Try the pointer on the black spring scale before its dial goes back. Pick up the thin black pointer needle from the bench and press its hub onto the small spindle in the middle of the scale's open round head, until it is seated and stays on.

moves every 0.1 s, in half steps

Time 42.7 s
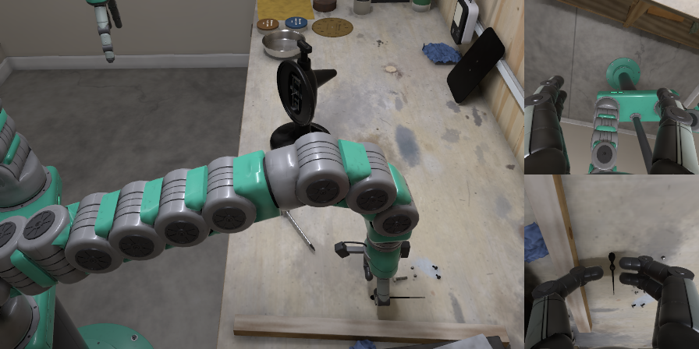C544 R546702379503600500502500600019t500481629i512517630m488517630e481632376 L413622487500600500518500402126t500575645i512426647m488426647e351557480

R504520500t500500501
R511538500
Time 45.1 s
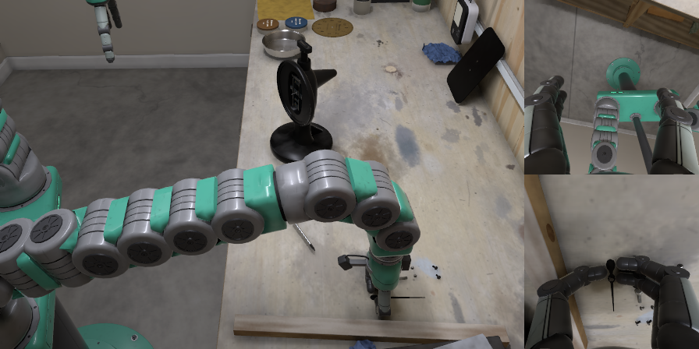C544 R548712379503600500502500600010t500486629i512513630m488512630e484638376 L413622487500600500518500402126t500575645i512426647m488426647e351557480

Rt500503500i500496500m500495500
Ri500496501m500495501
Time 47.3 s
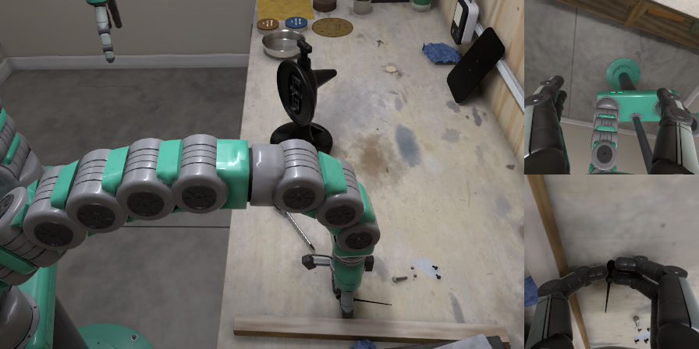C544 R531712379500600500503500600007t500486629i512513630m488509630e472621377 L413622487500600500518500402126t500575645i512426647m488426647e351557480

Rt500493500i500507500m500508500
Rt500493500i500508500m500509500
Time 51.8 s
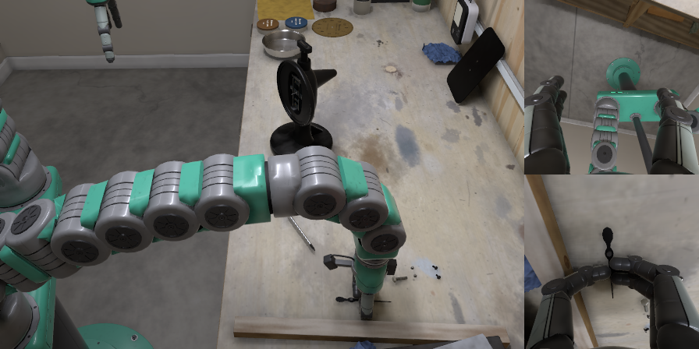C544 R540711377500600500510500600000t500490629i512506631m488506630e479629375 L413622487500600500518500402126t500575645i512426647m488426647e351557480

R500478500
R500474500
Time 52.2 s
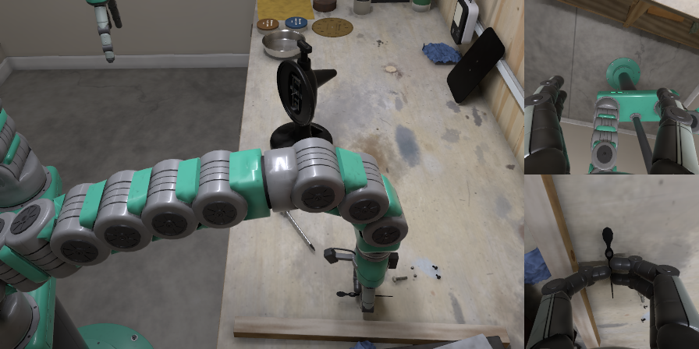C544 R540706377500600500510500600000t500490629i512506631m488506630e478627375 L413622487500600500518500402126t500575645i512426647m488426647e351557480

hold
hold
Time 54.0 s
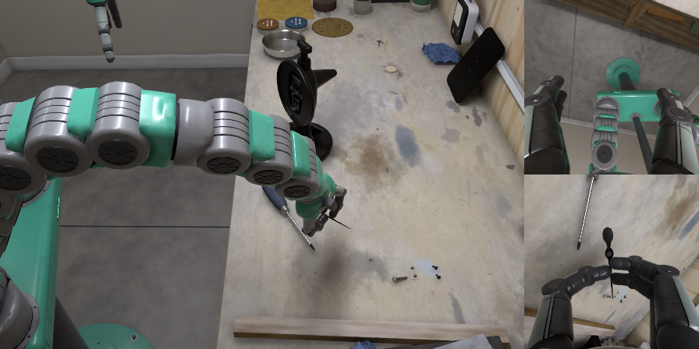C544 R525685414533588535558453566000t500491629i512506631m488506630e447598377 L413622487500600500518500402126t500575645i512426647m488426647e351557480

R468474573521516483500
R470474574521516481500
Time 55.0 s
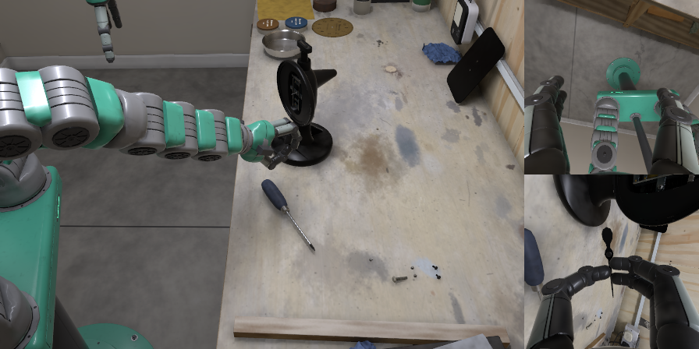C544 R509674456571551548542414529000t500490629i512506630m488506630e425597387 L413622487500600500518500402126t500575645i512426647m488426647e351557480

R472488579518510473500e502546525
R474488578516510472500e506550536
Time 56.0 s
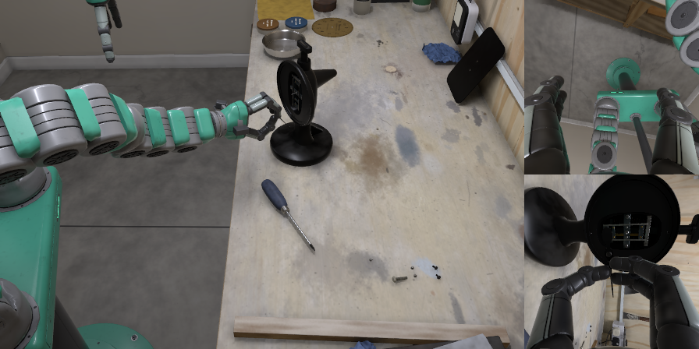C544 R502671479586521546518402510000t500490629i512506630m488506630e427614402 L413622487500600500518500402126t500575645i512426647m488426647e351557480

R500500500501500498500
hold
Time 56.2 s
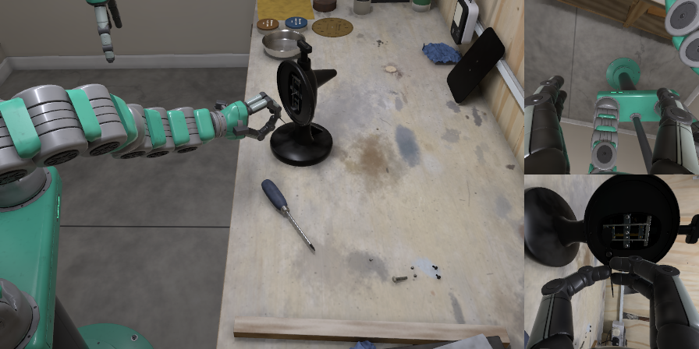C544 R502671479586520546517402510000t500490629i512506630m488506630e427614402 L413622487500600500518500402126t500575645i512426647m488426647e351557480

hold
R503496503501500498500
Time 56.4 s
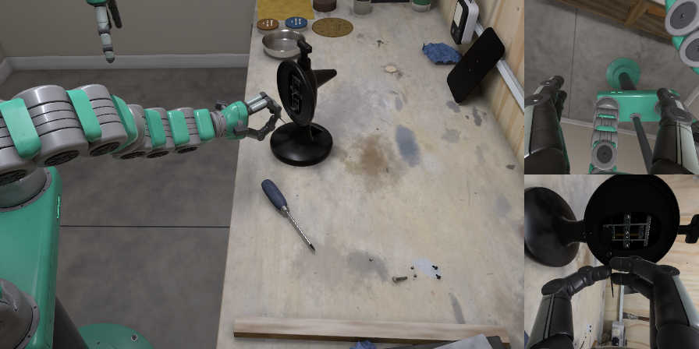C544 R502671479586520546517402510000t500490629i512506630m488506630e427614402 L413622487500600500518500402126t500575645i512426647m488426647e351557480

R507494510502500496500
R511492514503500493500
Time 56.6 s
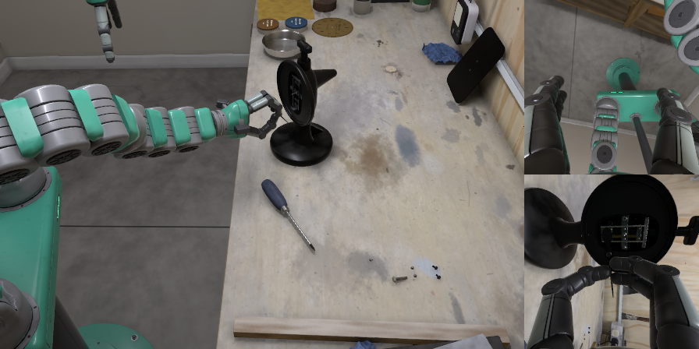C544 R503670480587518546516402509000t500490629i512506630m488506630e427615403 L413622487500600500518500402126t500575645i512426647m488426647e351557480

R514490517504502491500
R519488521507502490500
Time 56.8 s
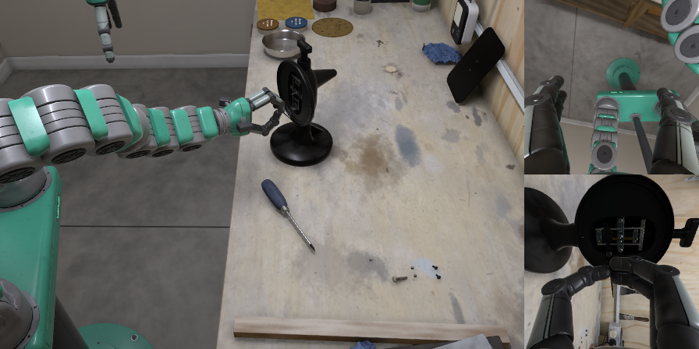C544 R504669482588514546512401507000t500490629i512506630m488506630e428616404 L413622487500600500518500402126t500575645i512426647m488426647e351557480

R523488523507500488500
R523492521506500487500
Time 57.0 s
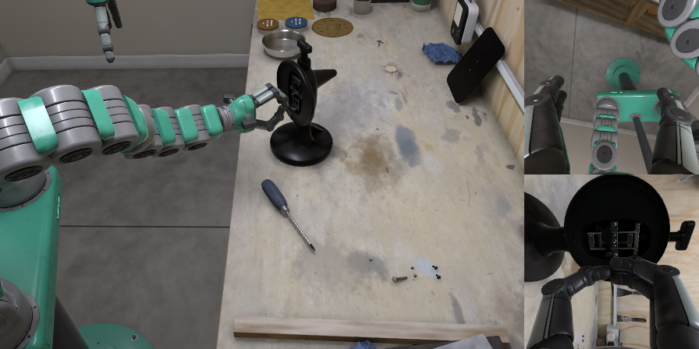C544 R507667484588509547508400505000t500490629i512506630m488506630e430618407 L413622487500600500518500402126t500575645i512426647m488426647e351557480

R523494521506502487500
R521496518505502489500
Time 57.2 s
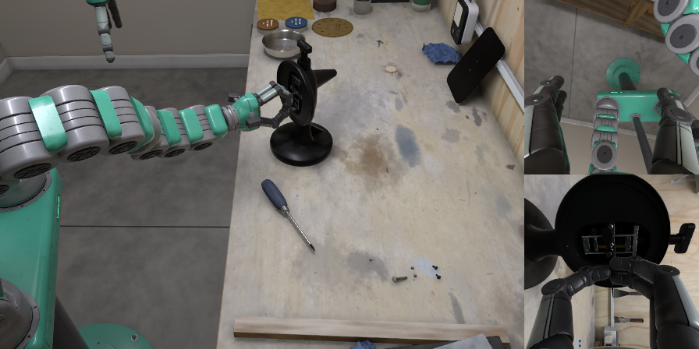C544 R510667487589504546503400503000t500490629i512506630m488506630e432620410 L413622487500600500518500402126t500575645i512426647m488426647e351557480

R516496514504500491500
R512498507502500495500
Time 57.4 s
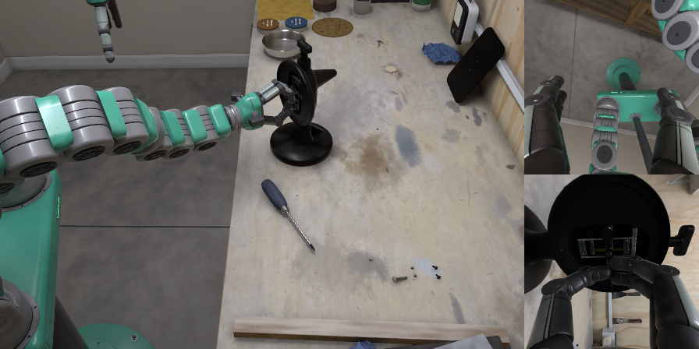C544 R511666488589501546501400502000t500490629i512506630m488506630e433622412 L413622487500600500518500402126t500575645i512426647m488426647e351557480

R509500504502500496500i500497498
R505502502
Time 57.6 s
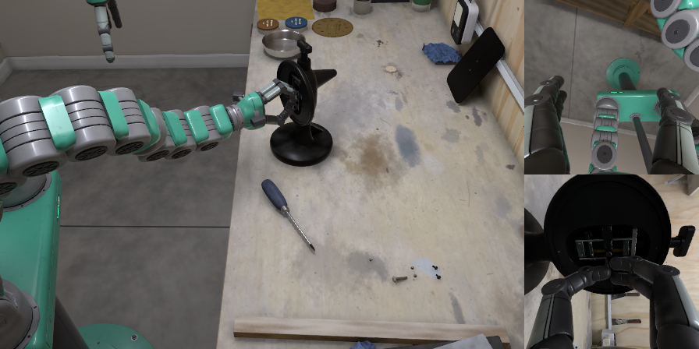C544 R512666488589500546500400501000t500490629i512506630m488506630e433623412 L413622487500600500518500402126t500575645i512426647m488426647e351557480

hold
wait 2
R502500501
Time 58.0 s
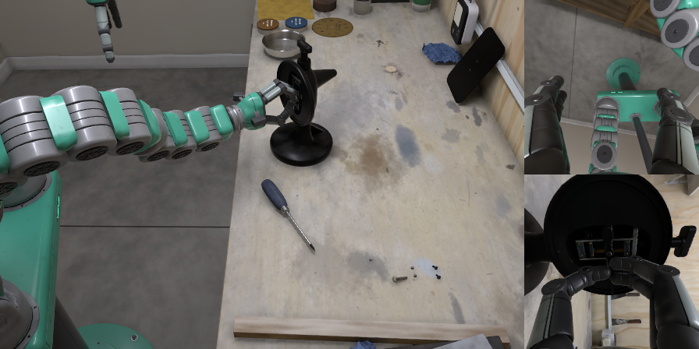C544 R512666488589500546500400501000t500490629i512506630m488506630e433623413 L413622487500600500518500402126t500575645i512426647m488426647e351557480

R505502502
R509502504
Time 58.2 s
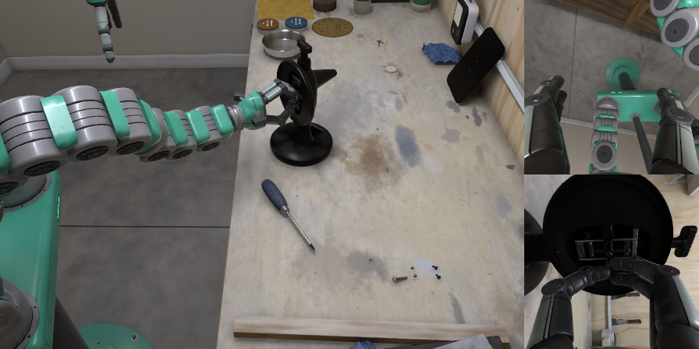C544 R513667488589500546500400501000t500490629i512506630m488506630e434624413 L413622487500600500518500402126t500575645i512426647m488426647e351557480

R509502504
R507502503
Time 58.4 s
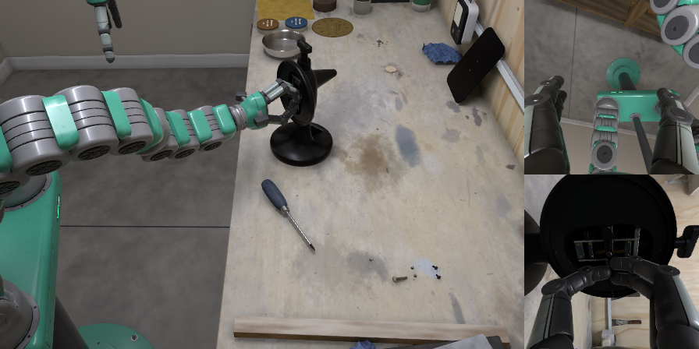C544 R514667489589500546500400501000t500490629i512506630m488506630e434624413 L413622487500600500518500402126t500575645i512426647m488426647e351557480

hold
R503500503
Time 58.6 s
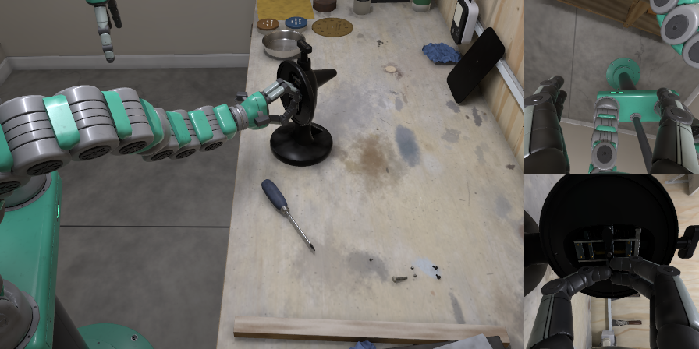C544 R514667489589500546500400501000t500491629i512506630m488506630e434624414 L413622487500600500518500402126t500575645i512426647m488426647e351557480

hold
R502500501
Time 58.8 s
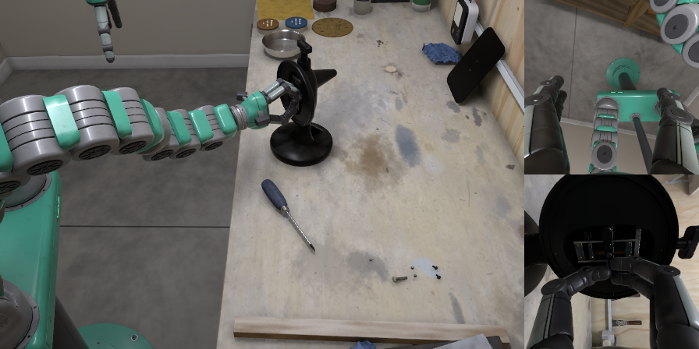C544 R514667489589500546500400501000t500491629i512506630m488506630e434624414 L413622487500600500518500402126t500575645i512426647m488426647e351557480

hold
hold
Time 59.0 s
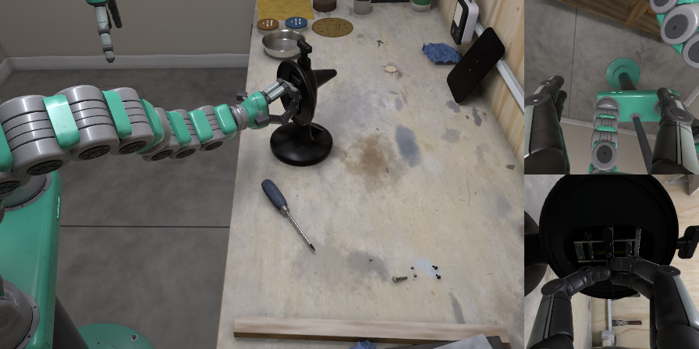C544 R514667489589500546500400501000t500491629i512506630m488506630e434624414 L413622487500600500518500402126t500575645i512426647m488426647e351557480

hold
R500500500
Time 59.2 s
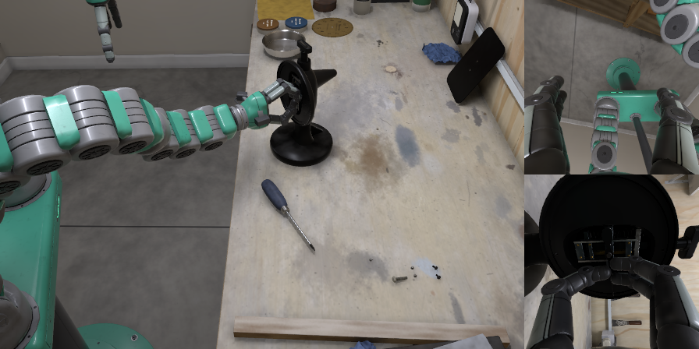C544 R514667489589500546500400501000t500491629i512506630m488506630e434624414 L413622487500600500518500402126t500575645i512426647m488426647e351557480

R496500498
hold
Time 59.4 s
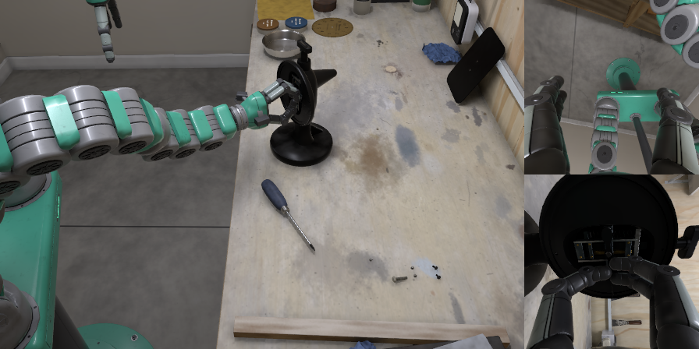C544 R514667489589500546500400501000t500491629i512506630m488506630e434624414 L413622487500600500518500402126t500575645i512426647m488426647e351557480

Ri500497499m500499499
hold
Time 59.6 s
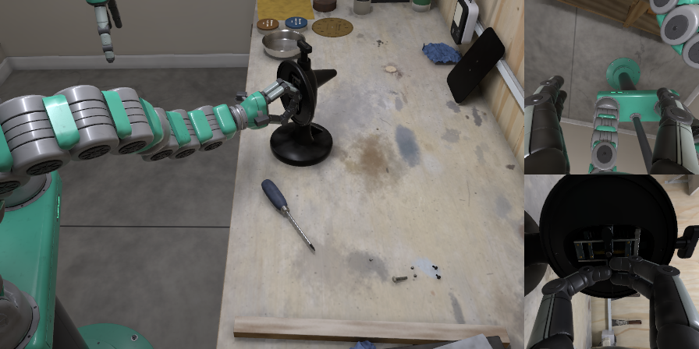C544 R514667489589500546500400501000t500491629i512506630m488506630e434624414 L413622487500600500518500402126t500575645i512426647m488426647e351557480

hold
hold
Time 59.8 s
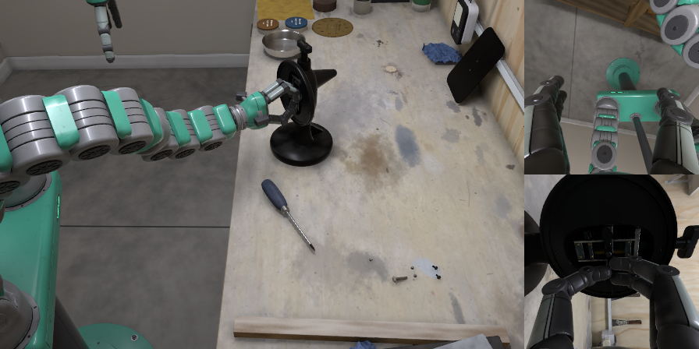C544 R514667489589500546500400501000t500491629i512506630m488506630e434624414 L413622487500600500518500402126t500575645i512426647m488426647e351557480

Rt500501499i500498499
Rt500500499i500500499m500500501
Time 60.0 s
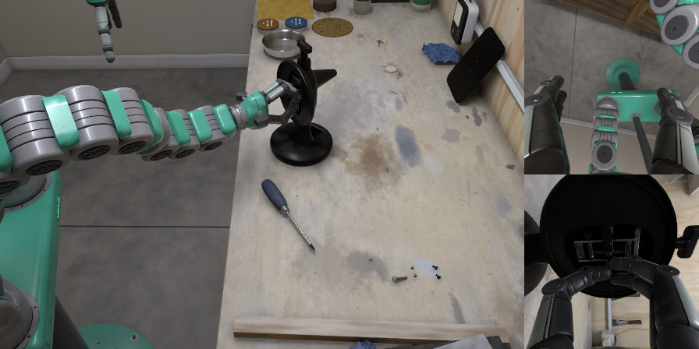C544 R514667489589500546500400501000t500491629i512506630m488506630e434624414 L413622487500600500518500402126t500575645i512426647m488426647e351557480

R500502500t500499500i500501500m500501500
Rt500498500i500502500m500502500
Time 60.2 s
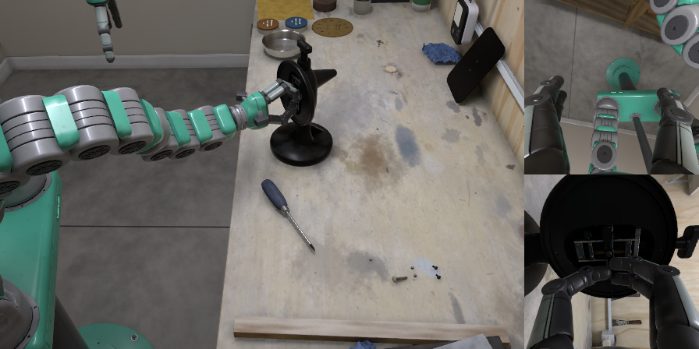C544 R514667489589500546500400501000t500491629i512506630m488506630e434624414 L413622487500600500518500402126t500575645i512426647m488426647e351557480

R500500500t500497500i500503500m500503500
Rt500496500i500504500m500504500
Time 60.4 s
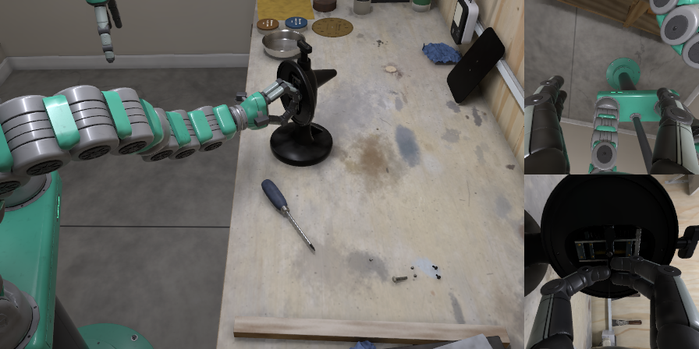C544 R514667489589500546500400501001t500489629i512507630m488507630e434624414 L413622487500600500518500402126t500575645i512426647m488426647e351557480

Rt500491500i500510500m500510500
Rt500487501i500514501m500514501
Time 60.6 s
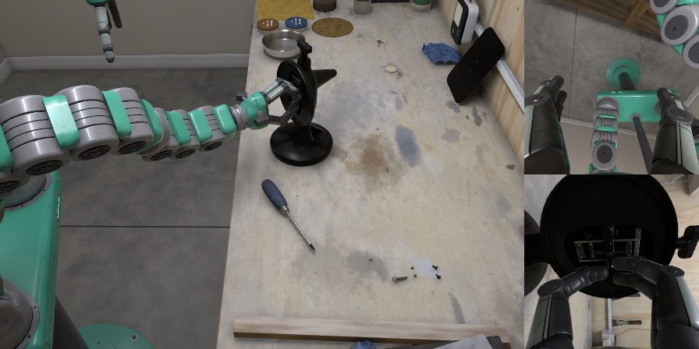C544 R514667489589500546500400501008t500486629i512511630m488511630e434624414 L413622487500600500518500402126t500575645i512426647m488426647e351557480

Ri500513500m500513500
Ri500508500
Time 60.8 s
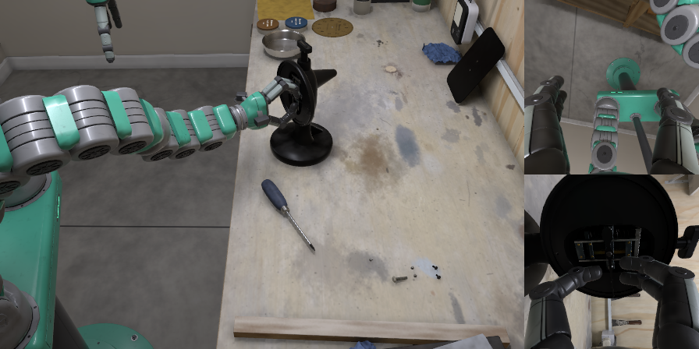C544 R514667489589500546500400501025t500477630i512520630m488520631e434624414 L413622487500600500518500402126t500575645i512426647m488426647e351557480

Ri500504500m500504500
hold
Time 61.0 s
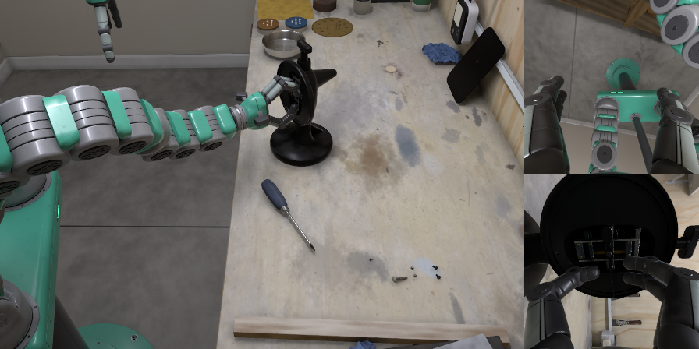C544 R514667489589500546500400501031t500475630i512523630m488523630e434624414 L413622487500600500518500402126t500575645i512426647m488426647e351557480

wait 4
R498500499
R495500498
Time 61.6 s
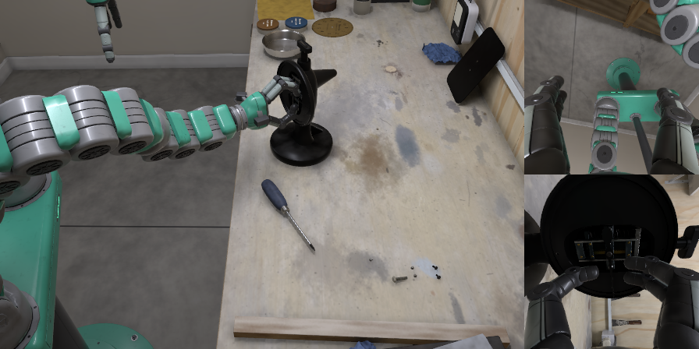C544 R514667489589500546500400501031t500475630i512524630m488523631e434624413 L413622487500600500518500402126t500575645i512426647m488426647e351557480

R485500494499500502500
R471498485498500505500
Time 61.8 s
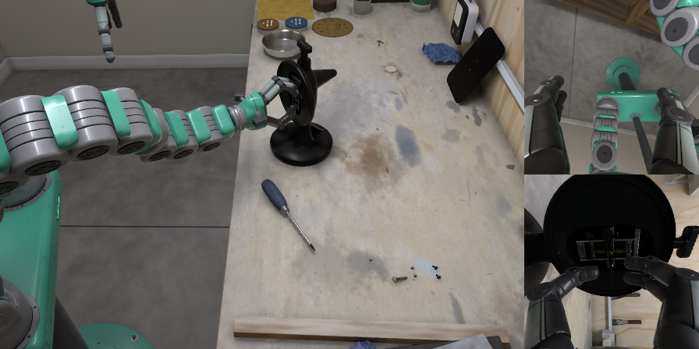C544 R512667488589501546500400501031t500475630i512524630m488523631e433623413 L413622487500600500518500402126t500575645i512426647m488426647e351557480

R454494475496500509500
R436488466494500513500
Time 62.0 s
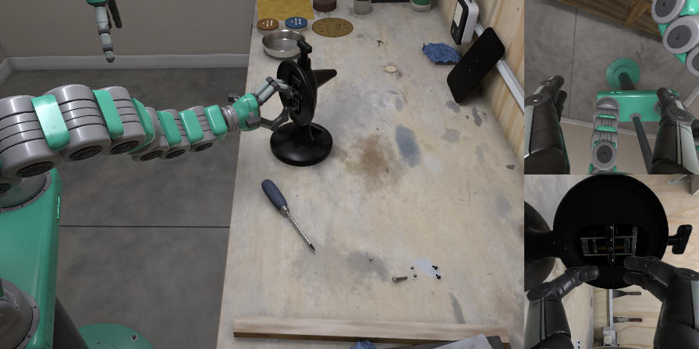C544 R508667486589504546503400503031t500475630i512524630m488523631e431620410 L413622487500600500518500402126t500575645i512426647m488426647e351557480

R433484464494500515500
R444482469494500513500
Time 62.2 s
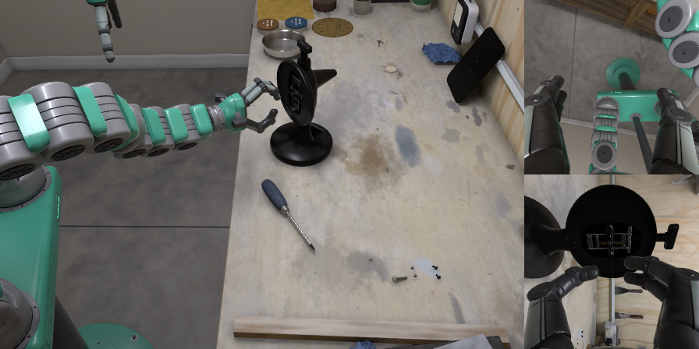C544 R500665482588510546508400505031t500475630i512524630m488523631e426615405 L413622487500600500518500402126t500575645i512426647m488426647e351557480

R457486479496500509500
R475492487
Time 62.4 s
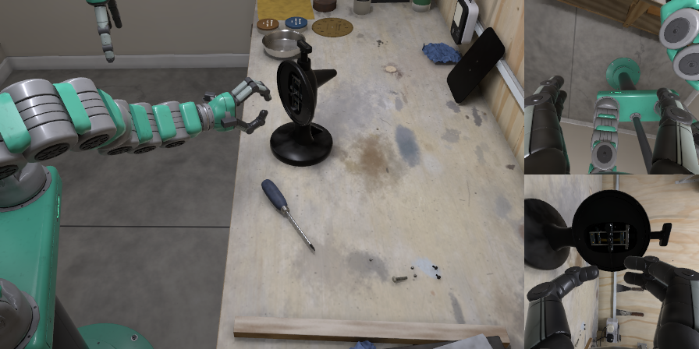C544 R495664479588513546512401507031t500475630i512524630m488523631e422611402 L413622487500600500518500402126t500575645i512426647m488426647e351557480

R490494493498500504500
hold
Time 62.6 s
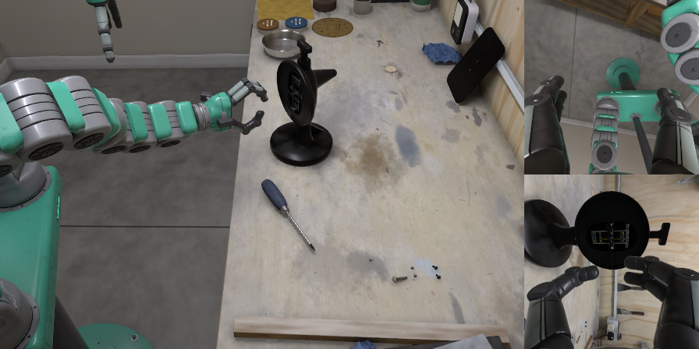C544 R494663479588515546513401507031t500475630i512524630m488523631e421610402 L413622487500600500518500402126t500575645i512426647m488426647e351557480

hold
hold
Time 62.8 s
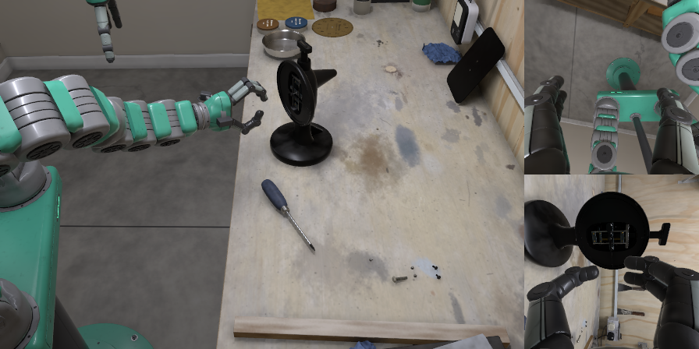C544 R494663479588515546513401508031t500475630i512524630m488523631e421610401 L413622487500600500518500402126t500575645i512426647m488426647e351557480

hold
hold
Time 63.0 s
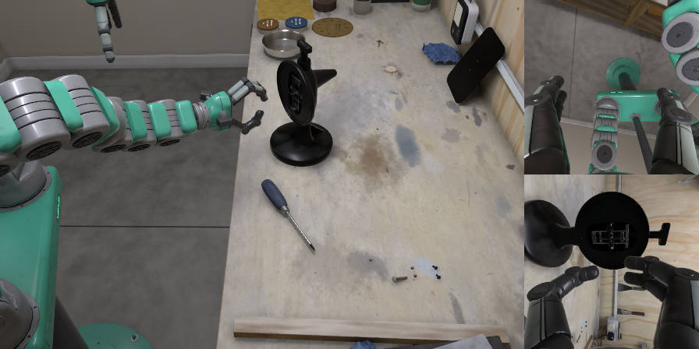C544 R494663479588515546513401507031t500475630i512524630m488523631e421610401 L413622487500600500518500402126t500575645i512426647m488426647e351557480

hold
R500498500
